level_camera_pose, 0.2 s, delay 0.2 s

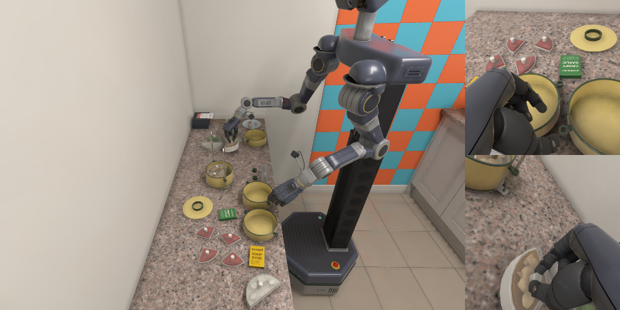R -30 785 1243, 1 100 0, -88 0 -47, 1, tips 15 35 124, 16 57 125, 6 45 63, -10 43 56, -22 42 51. L 155 758 741, -25 88 39, 84 0 55, 18, tips 15 -23 125, 15 -70 126, 6 -43 74, -10 -40 66, -21 -39 60. Base. Camera 872, -2 58 81, 100 3 0
R493696561501600500412500453001t500500500i500500500m500500500r500500500l500500500 L539689435475588539584500555018t500500500i500500500m500500500r500500500l500500500 B500500500

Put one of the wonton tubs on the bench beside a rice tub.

R493700561500600500412500453000t502518493i503483493 Li500501500
